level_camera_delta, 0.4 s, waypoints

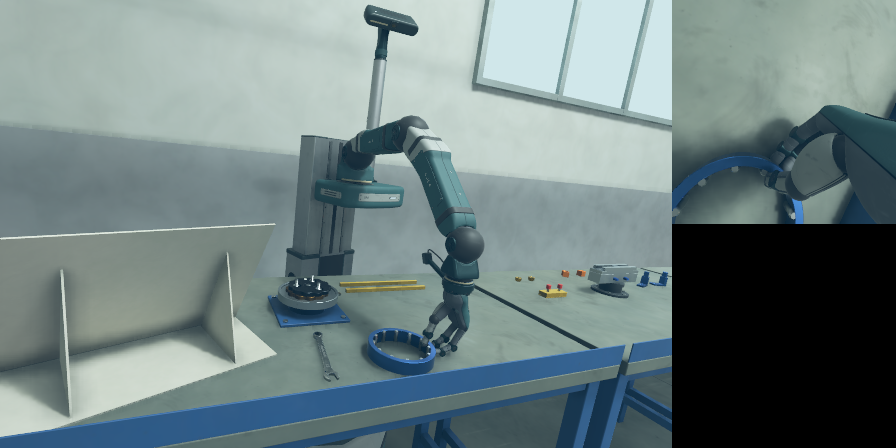R 247 382 722, -58 80 -16, 77 60 22, 10, tips 15 32 125, 21 56 124, 4 59 125. Base. Camera 404, 2 18 98, 100 -10 0

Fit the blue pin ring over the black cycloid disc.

R498476501500502500490t503531486i499486494m500490495 B500500500
